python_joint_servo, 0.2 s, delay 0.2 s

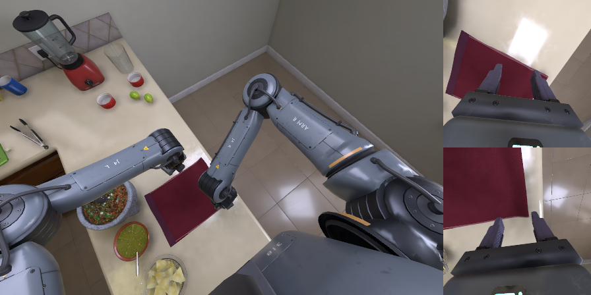R joints 78 12 -123 120 -64 -28 16, 237 -67 82, 0 0 -100, -1 -100 0, 59. L joints 91 3 -120 90 -66 -10 13, 473 27 147, 20 11 -97, 29 -96 -5, 62. Torso joints 727. Base. Camera 205 -33 839, 29 -21 -93, -59 -81 0
right.servo_j([1.358, 0.215, -2.154, 2.094, -1.113, -0.486, 0.272])
right.gripper.move(0.059)
left.servo_j([1.597, 0.060, -2.094, 1.569, -1.146, -0.177, 0.231])
left.gripper.move(0.062)
torso.move(0.727)
base.move(0.000, 0.000, 0.000)

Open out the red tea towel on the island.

right.servo_j([1.359, 0.216, -2.154, 2.096, -1.113, -0.487, 0.271])
left.servo_j([1.470, -0.119, -2.113, 1.265, -1.049, 0.010, -0.099])
